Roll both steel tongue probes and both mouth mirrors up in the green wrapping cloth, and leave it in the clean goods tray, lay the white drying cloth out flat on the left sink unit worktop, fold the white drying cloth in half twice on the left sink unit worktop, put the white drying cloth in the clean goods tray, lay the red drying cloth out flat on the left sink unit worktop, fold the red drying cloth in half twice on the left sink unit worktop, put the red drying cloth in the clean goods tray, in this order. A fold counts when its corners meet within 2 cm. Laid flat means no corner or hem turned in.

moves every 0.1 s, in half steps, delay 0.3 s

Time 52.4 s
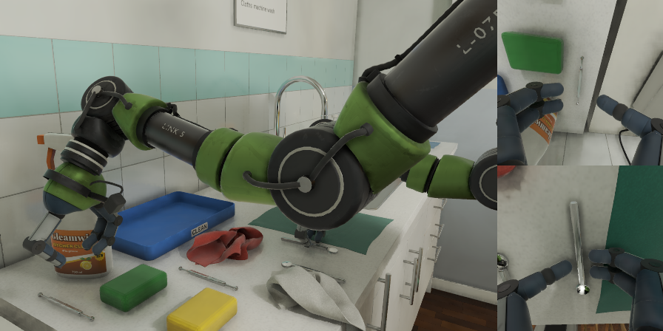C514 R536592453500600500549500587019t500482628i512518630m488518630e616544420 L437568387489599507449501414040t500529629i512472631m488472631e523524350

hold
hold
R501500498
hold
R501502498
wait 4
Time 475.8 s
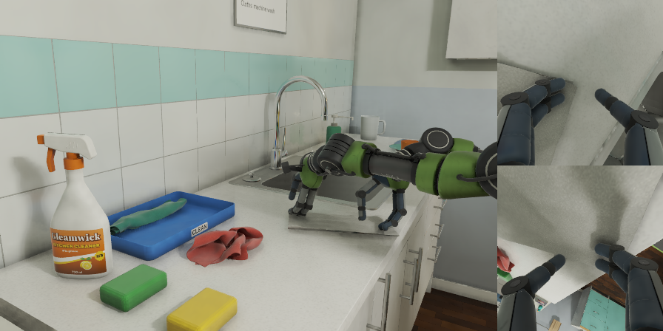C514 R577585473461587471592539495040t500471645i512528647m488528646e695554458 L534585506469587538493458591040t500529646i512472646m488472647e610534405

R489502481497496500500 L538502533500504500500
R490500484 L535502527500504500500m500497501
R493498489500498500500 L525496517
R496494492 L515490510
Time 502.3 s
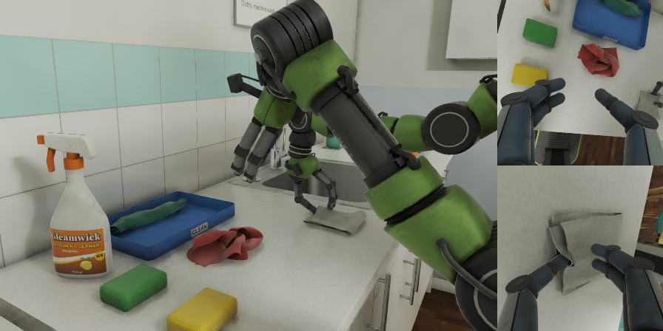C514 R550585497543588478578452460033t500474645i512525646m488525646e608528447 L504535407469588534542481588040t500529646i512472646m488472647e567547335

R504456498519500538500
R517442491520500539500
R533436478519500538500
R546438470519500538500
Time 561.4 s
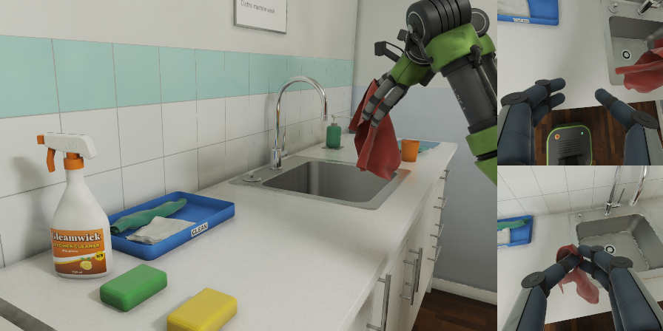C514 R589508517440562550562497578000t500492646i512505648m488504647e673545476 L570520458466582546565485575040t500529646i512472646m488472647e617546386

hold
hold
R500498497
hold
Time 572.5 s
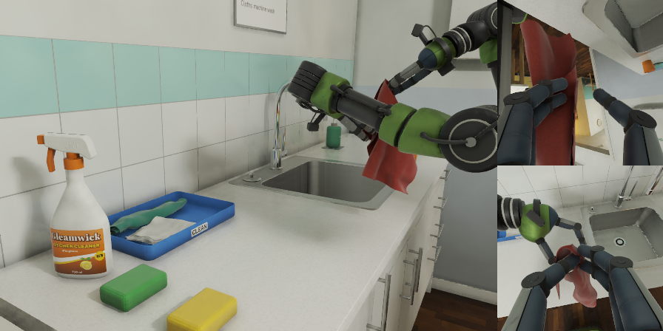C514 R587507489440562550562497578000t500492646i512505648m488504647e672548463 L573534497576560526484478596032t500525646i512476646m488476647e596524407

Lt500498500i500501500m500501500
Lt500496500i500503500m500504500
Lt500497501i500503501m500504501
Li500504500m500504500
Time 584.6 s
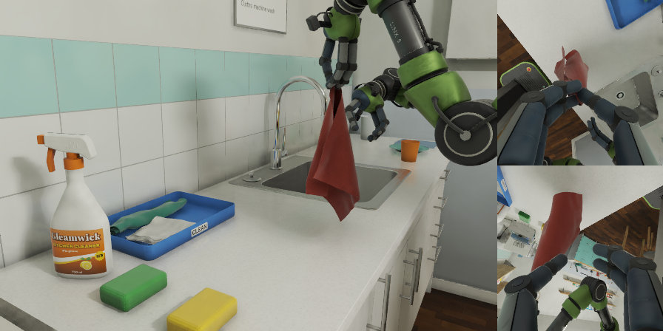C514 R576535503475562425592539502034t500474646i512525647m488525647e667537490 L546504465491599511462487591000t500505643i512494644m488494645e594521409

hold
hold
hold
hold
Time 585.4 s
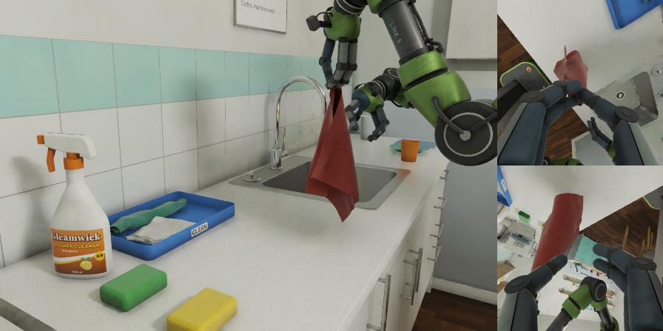C514 R576535503475562425592539502034t500474646i512525647m488525647e667537490 L546504465491599511462487591000t500505643i512494644m488494645e594521409

L501498498494494508500
L501496498487490513500
L503496500481488518500
L502496501478484521500
L502496501477484523500
L500496500477484523500
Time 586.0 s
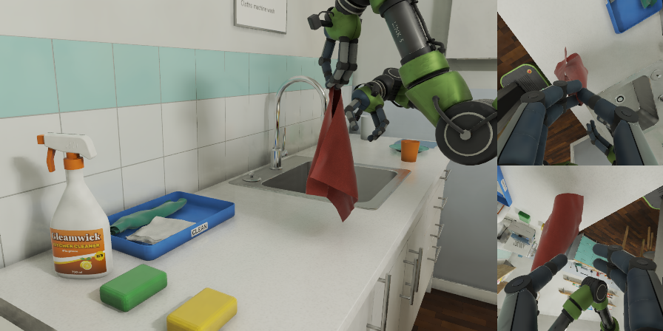C514 R576535503475562425592539502034t500474646i512525647m488525647e667537490 L546504465487599506459489591000t500505643i512494644m488494645e596521411

L500496500477484523500
L500498500477484523500
L500498500476484524500
L500498500476484524500
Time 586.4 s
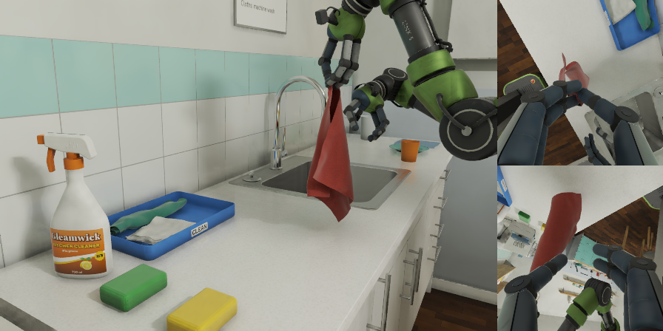C514 R576535503475562425592539502034t500474646i512525647m488525647e667537490 L545504465475596492452495588000t500505643i512494644m488494645e601521416

L500498500477486525500
L501498498477488525500
L500498497477490525500
L500498497478490528500
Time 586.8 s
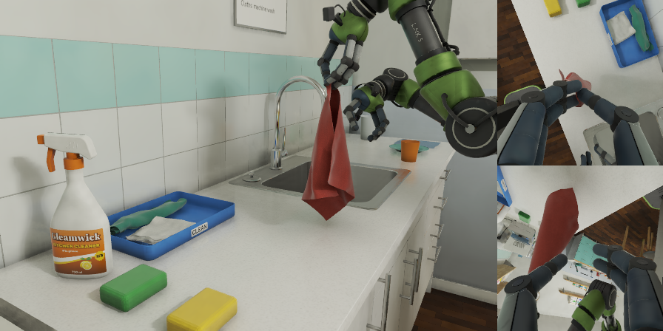C514 R576535503475562425592539502034t500474646i512525647m488525647e667537490 L545503465464590477445499583000t500505643i512494644m488494645e606521420

L500500497478490528500
L498500499478490528500
L498500499478492528500
L497500498478492528500
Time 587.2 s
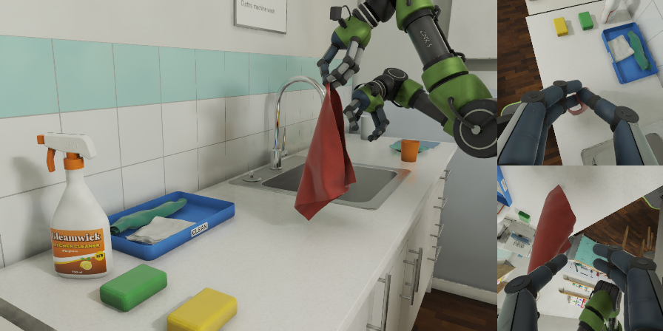C514 R576535503475562425592539502034t500474646i512525647m488525647e667537490 L544503465453581464440501580000t500505643i512494644m488494645e612522422

L498500496479492527500
L498500496481492524500
L500498497485494519500
hold
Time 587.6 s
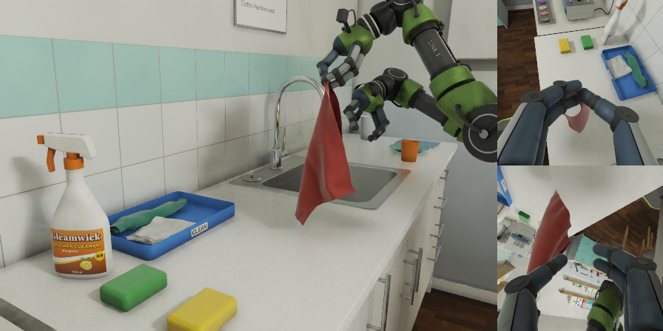C514 R576535503475561425592539502034t500474646i512525647m488525647e667537490 L544503465443567452436501577000t500505643i512494644m488494645e616524422

hold
hold
hold
hold
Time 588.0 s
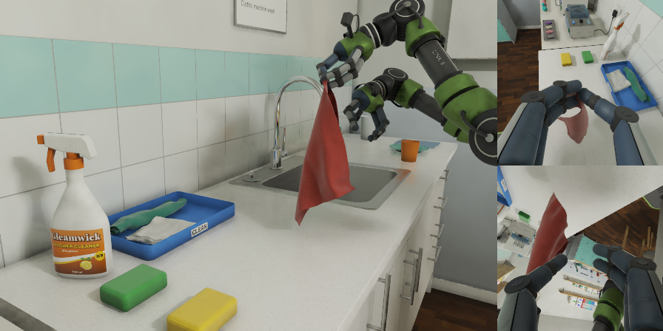C514 R576535503475561425592539502034t500474646i512525647m488525647e667537490 L543503465439558445433500575000t500505643i512494644m488494645e618525422

hold
L499500494
hold
hold
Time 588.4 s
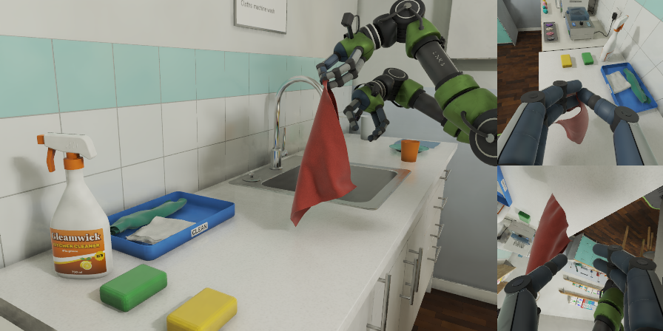C514 R576535503475561425592539502034t500474646i512525647m488525647e667537490 L543503465439557445433500574000t500505643i512494644m488494645e618525422

hold
hold
hold
hold
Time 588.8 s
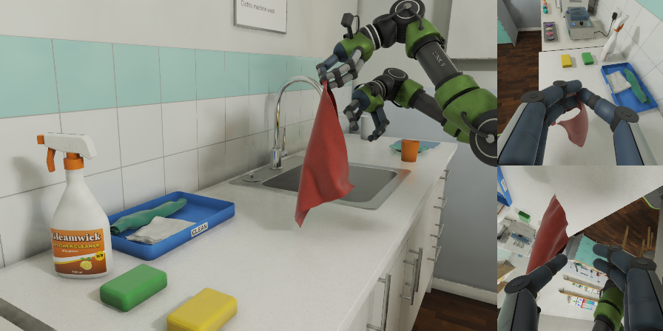C514 R576535503475561425592539502034t500474646i512525647m488525647e667537490 L543503465439557445433500574000t500505643i512494644m488494645e618526422

hold
hold
hold
hold
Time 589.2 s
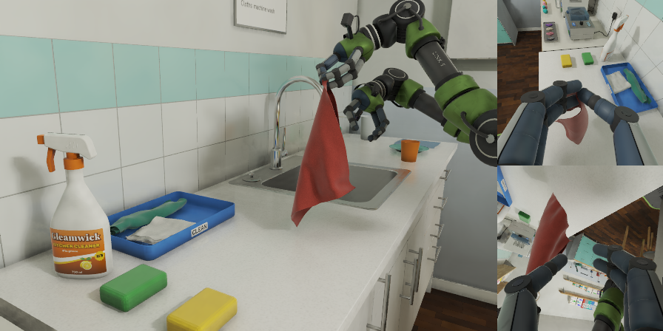C514 R576535503475561425592539502034t500474646i512525647m488525647e667537490 L543503465439557445433500574000t500505643i512494644m488494645e618526422

hold
hold
hold
hold
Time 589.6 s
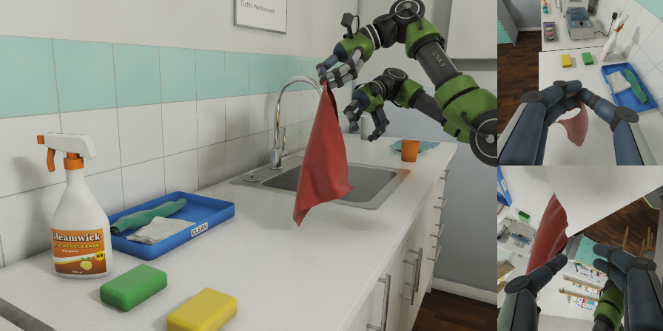C514 R576535503475561425592539502034t500474646i512525647m488525647e667537490 L543503465439557445433500574000t500505643i512494644m488494645e618526422

hold
hold
hold
hold
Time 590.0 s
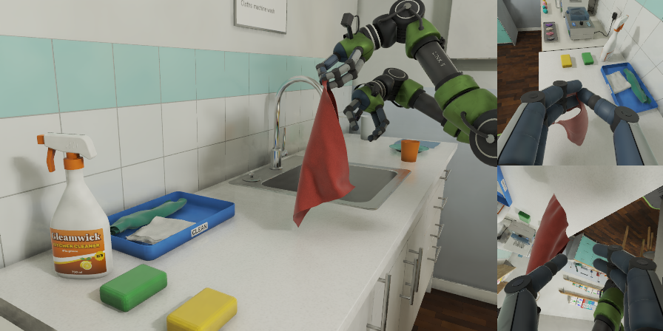C514 R576535503475561425592539502034t500474646i512525647m488525647e667537490 L543503465439557445433500574000t500505643i512494644m488494645e618526422

hold
hold
hold
hold
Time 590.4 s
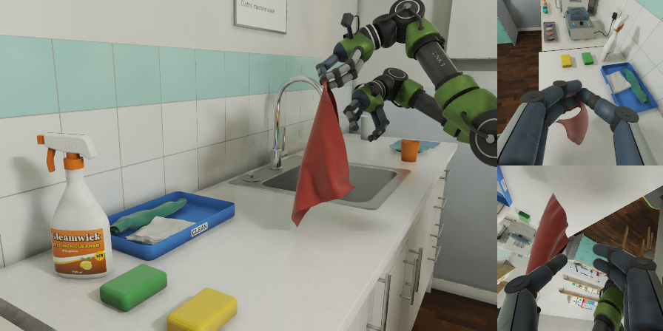C514 R576535503475561425592539502034t500474646i512525647m488525647e667537490 L543503465439557445433500574000t500505643i512494644m488494645e618526422

hold
hold
L499498494496496499500
L498498493491494495500
L495498493483490492500
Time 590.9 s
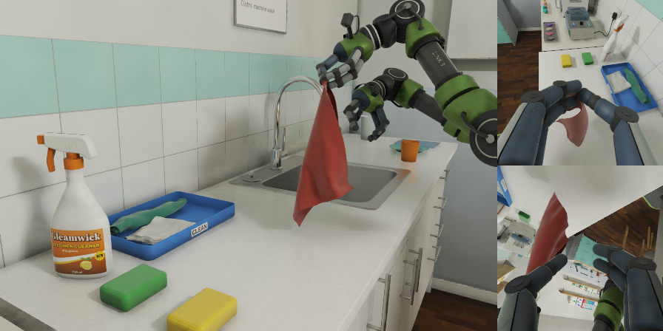C514 R576535503475561425592539502034t500474646i512525647m488525647e667537490 L543503465439557445433500574000t500505643i512494644m488494645e618526422

L495498493480486489500
L492496494476484489500
L493496492474482487500
L493496492473482486500
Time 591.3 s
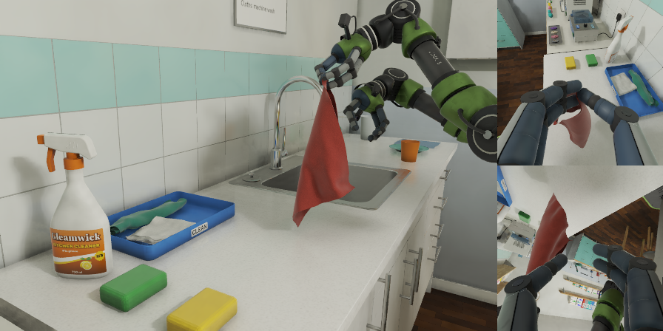C514 R576535503475561425592539502034t500474646i512525647m488525647e667537490 L542503464444555438430508571000t500505643i512494644m488494645e617523424

L493496492473482486500
L493496492474484487500
L493496492474484487500
L493498492474484487500
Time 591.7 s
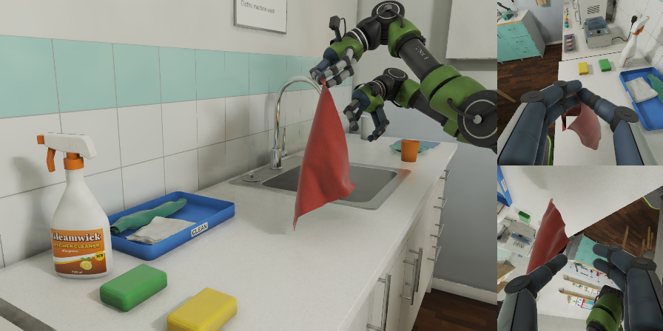C514 R576535503475561425592539502034t500474646i512525647m488525647e667537490 L541502463454548425424523561000t500505643i512494644m488494645e614516428

L492498491474482487500
L492498491474482487500
L492496491474482487500
L493498492479486488500
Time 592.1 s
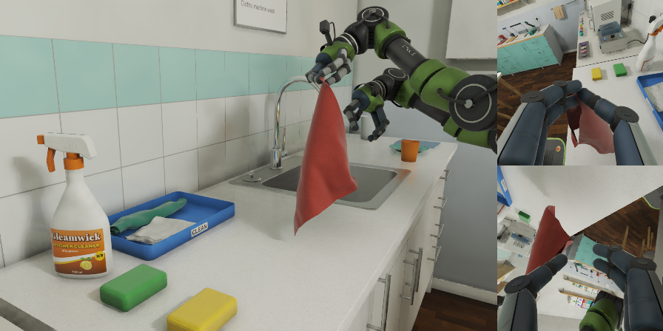C514 R576535503475561425592539502034t500474646i512525647m488525647e667537490 L540502462465539415421537549000t500505643i512494644m488494645e610510431

L496496492482488491500
hold
L499498494
hold
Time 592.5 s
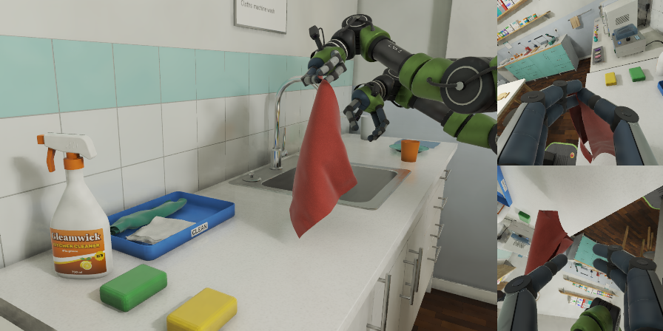C514 R576535503475561425592539502034t500474646i512525647m488525647e667537490 L539501462475529407420548536000t500505643i512494644m488494645e607503434

hold
hold
hold
hold
